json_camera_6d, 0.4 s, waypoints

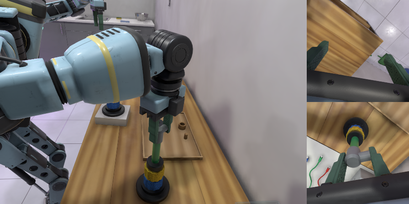R 17 77 468, -6 86 51, 64 -36 68, 43. L -291 -406 979, -6 86 50, -45 -47 76, 110. Base. Camera 518, 7 -86 -50
{"right": {"position": [0.017, 0.077, 0.468], "rotation": [-0.770, -0.365, 0.524, 0.636, -0.357, 0.685], "gripper": 0.043}, "left": {"position": [-0.291, -0.406, 0.979], "rotation": [-0.891, 0.178, -0.418, -0.450, -0.474, 0.757], "gripper": 0.110}, "base": [0.000, 0.000, 0.000]}

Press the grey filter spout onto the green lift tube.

{"right": {"position": [0.017, 0.080, 0.469], "rotation": [-0.763, -0.371, 0.529, 0.642, -0.350, 0.682], "gripper": 0.062}, "left": {"position": [-0.292, -0.406, 0.980], "rotation": [-0.891, 0.175, -0.419, -0.449, -0.476, 0.756], "gripper": 0.110}, "base": [0.000, 0.000, 0.000]}
